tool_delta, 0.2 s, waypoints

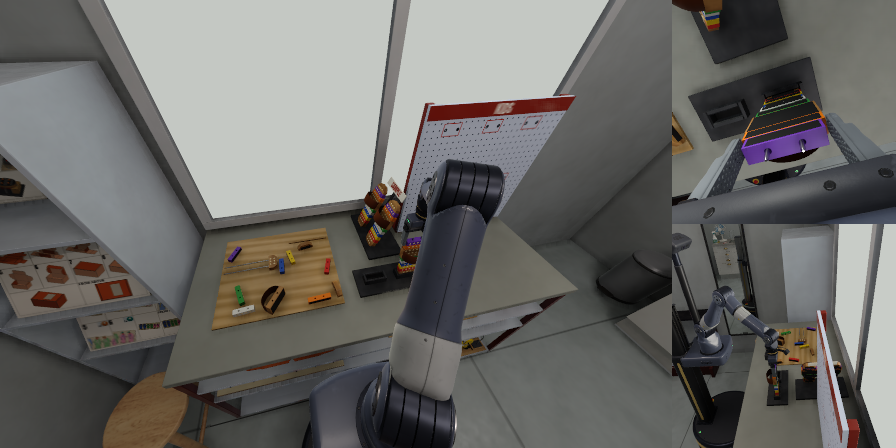R 301 617 575, 0 100 0, 98 0 21, 91. Base. Head -12 43. Camera 843, 0 68 73, 100 0 0

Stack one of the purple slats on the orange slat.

R500500500500499501502 B500499500
